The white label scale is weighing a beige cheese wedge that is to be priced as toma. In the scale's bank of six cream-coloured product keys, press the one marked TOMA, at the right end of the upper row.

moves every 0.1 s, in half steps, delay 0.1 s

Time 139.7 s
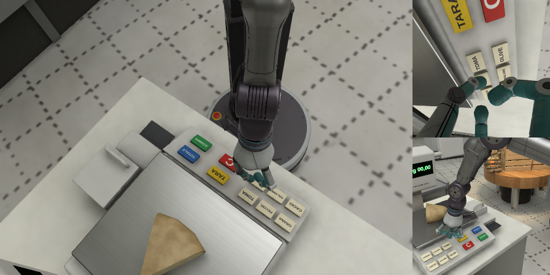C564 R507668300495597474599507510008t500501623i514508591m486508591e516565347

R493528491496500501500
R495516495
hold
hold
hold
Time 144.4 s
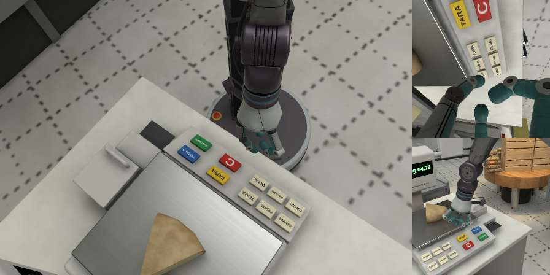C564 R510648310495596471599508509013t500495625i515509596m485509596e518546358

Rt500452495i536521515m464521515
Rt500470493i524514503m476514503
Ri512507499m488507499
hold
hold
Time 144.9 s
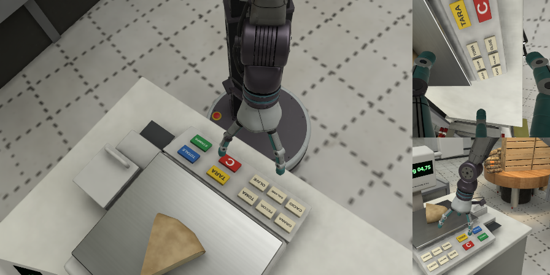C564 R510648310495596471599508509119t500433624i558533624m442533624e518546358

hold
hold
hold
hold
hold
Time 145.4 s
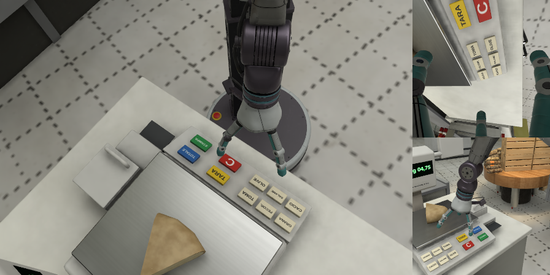C564 R510648310495596471599508509119t500431623i560535623m440535623e518546358

hold
hold
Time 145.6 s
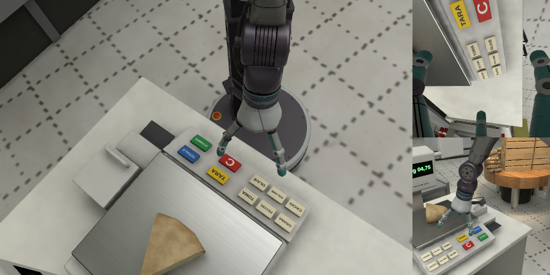C564 R510648310495596471599508509119t500431623i560535623m440535623e518546358

hold
hold
hold
hold
hold
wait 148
done
